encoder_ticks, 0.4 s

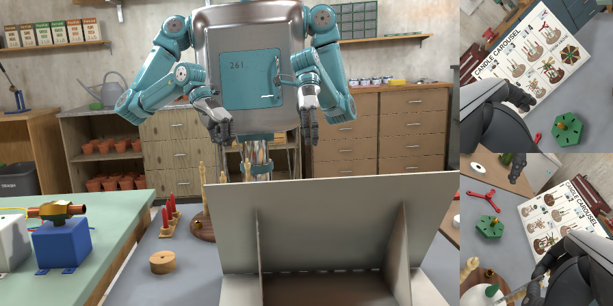R joints 32 32 -45 122 35 -78 18, 404 -87 232, 0 0 -100, 76 65 0, 0, tips 18 36 106, 19 53 108, 6 44 64. L joints 9 12 -27 136 -4 -103 29, 374 143 243, 0 0 -100, -100 0 0, 96, tips 15 12 123, 21 -106 124, 4 -106 125. Torso joints 418. Base. Camera 1400 2 469, -97 -7 -25, -5 100 -8
2408,2414,1533,3441,2447,1156,2251,0,18,36,106,19,53,108,6,44,64,2151,2189,1737,3594,1998,878,2373,96,15,12,123,21,-106,124,4,-106,125,418,0,0,2048

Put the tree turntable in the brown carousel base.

2401,2413,1526,3422,2442,1178,2238,0,18,40,104,20,49,106,6,44,64,2151,2189,1737,3594,1998,878,2373,96,15,12,123,21,-106,124,4,-106,125,418,0,0,2048
